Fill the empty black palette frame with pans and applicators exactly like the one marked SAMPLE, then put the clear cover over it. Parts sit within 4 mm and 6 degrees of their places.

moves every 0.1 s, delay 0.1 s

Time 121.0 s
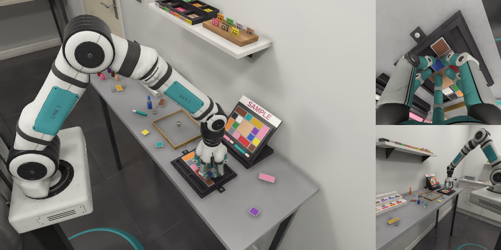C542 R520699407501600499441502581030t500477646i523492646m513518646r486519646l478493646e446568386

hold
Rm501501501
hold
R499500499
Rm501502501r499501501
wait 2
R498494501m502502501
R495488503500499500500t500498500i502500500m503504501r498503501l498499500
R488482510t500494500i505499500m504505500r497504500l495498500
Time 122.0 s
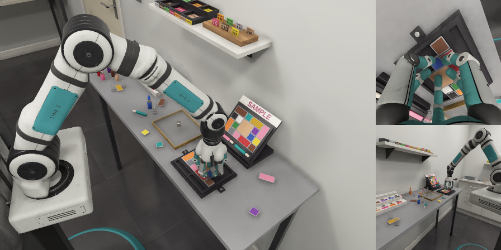C542 R519696407501600499441502581033t500476646i523492647m515520647r485520647l477493646e444566386

R479480517500498500500t500491500i508498500m504506499r495506499l492497500
R470483525500497500500t500491500i508497500m504506499r495506499l492497500
R463489531500497500500
R460494534500497501500r498503500
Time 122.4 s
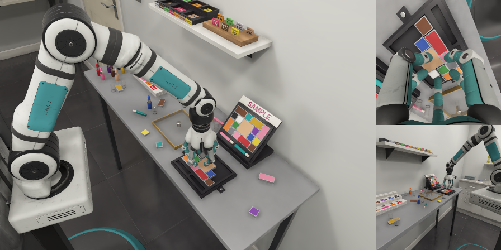C542 R507689418502600498438502578050t500467646i531490647m519527646r480526646l469490646e434561387

R460496534501496501500
R460497535501496501500
R460497535501497501500
R460498535501497501500
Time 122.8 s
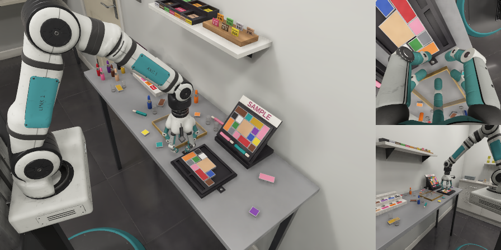C542 R489688434501600499434502575052t500466646i532489647m520528646r480528646l468489646e425558391

R459498534501496501500
R458500532501496501500
R459503530501497501500
R460505530501497501500
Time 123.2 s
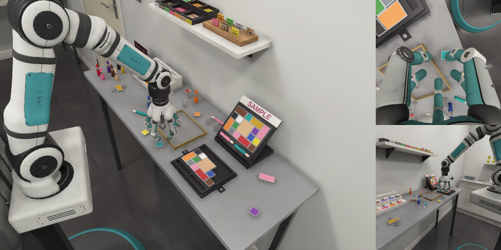C542 R470689449501600499430501571053t500466646i532489647m520528646r480528646l468489646e419557394

R462505529501496501500
R466506525501497501500
R472507519501498501500
R481506513
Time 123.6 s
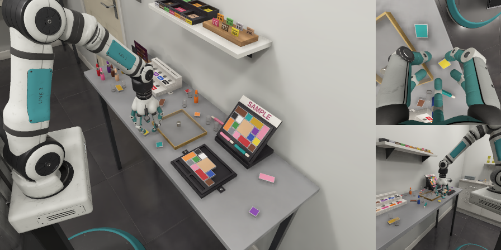C542 R455692460500600500427500568053t500466646i532489647m520528646r480528646l468489646e415558399

R489504508501499500500
R495501503
hold
hold
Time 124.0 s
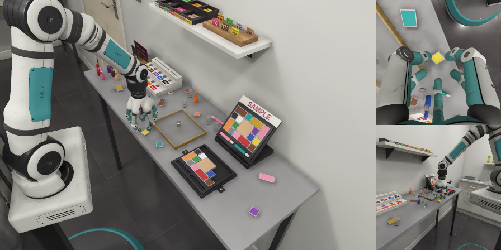C542 R452693463500600500426500567053t500466646i532489647m520528646r480528646l468489646e415558401

hold
hold
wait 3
R500509499500499500500t500503500i497501500m499498500r502498500l503501500
R499518500t500504500i495502500m498496500r503496500l504502500
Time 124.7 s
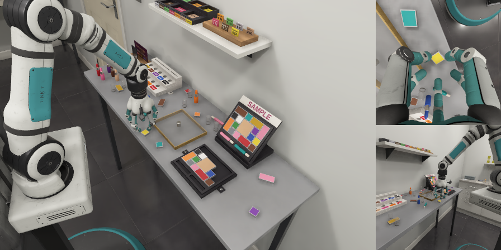C542 R453695463500600500426500567052t500466646i532489647m520528646r480527646l468489646e416559402

R499519501t500504500
R500515500t500504500i495502500m497496500r503496500l504502500
R500510499t500504500i495502500m497497500r503496500l504501500
R500506499t500504500i495502500m497497500r503496500l504501500
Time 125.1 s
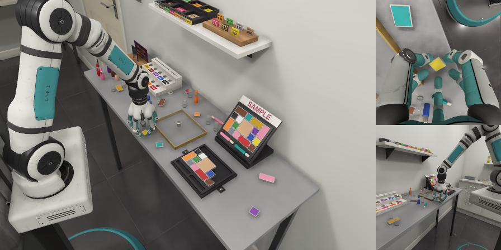C542 R453702463500600500425500567041t500472646i526492647m517523646r483523647l473491646e418561406

Rt500504500i495502500m497496500r503496500l504501500
Rt500504500i495501500r503496500l504501500
Rt500504500i495501500m497496500r503496500l504501500
R499499499t500504500i495501500m497496500r503496500l505502500
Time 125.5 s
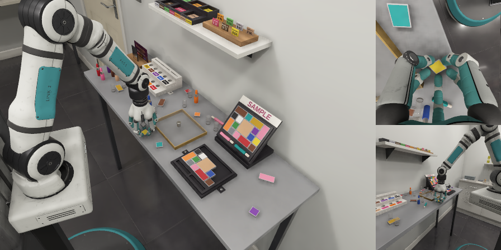C542 R453703463500600500425500567031t500476646i521493647m514519646r487518647l477493647e419562407

Rt500504500i495502500m497496500r503496500l505502500
Rt500499500i499500500m497496500r500499500l505502500
Rt500502499i496501498m498497499r502497498l503501499
R500499499t500506497i491503495m496494496r505493495l507502495
Rl508502495
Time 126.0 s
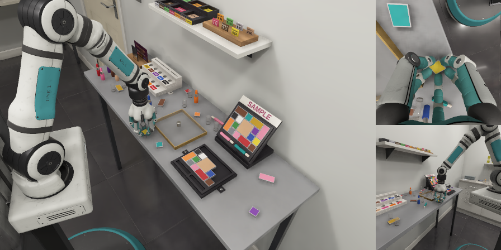C542 R452703463500600500426500567027t500477647i519494647m512517647r488517647l480493648e419562407

Rt500504498i494502497m498497498r502496498l505502497
Ri495501498m500498499
Rm499497498r502496498l504501498
R500500498t500502499i494501497m498496498l505502498
R500495497
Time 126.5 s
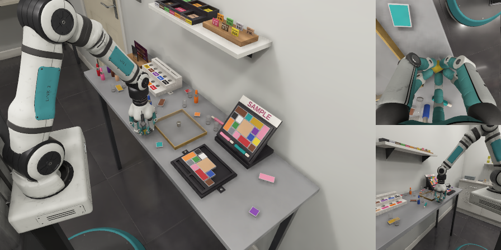C542 R453702463500600500425500567020t500481645i516495646m510515645r491514645l482494645e418561407

R503488495r502496498
R510480488
R517475480500501500500
R525476473500502500500
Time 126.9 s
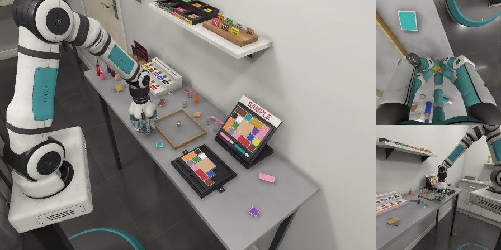C542 R456696460500600500426500567018t500482644i515495645m509513645r491513644l481494646e417558400

R532479470499503500500
R536485469499503500500
R538490468500503500500
R540495467500504500500
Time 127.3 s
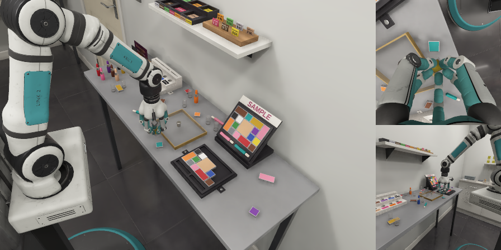C542 R470688447500600500429500570018t500482645i515495645m509513644r491513644l481494646e419557392

R542498466
R542499466499503499500
R540499467499504499500
R539500466500503499500
